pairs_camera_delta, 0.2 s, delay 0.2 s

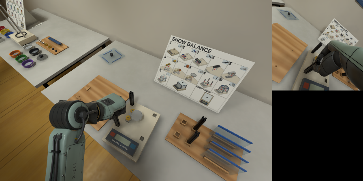R -96 104 573, 5 58 81, 60 -67 44, 0, tips 20 43 147, 22 70 149, 9 54 76, -13 51 68. Base. Camera 661, -3 -61 -79

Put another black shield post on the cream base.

position x=+1 y=+5 z=+6 thumb thumb_x=+1 thumb_y=+9 thumb_z=-2 index index_x=+1 index_y=-9 index_z=-3 middle middle_x=+0 middle_y=-1 middle_z=+0 ring ring_x=+0 ring_y=-1 ring_z=+0 | base forward=+0 left=+0 turn_left=+0.0
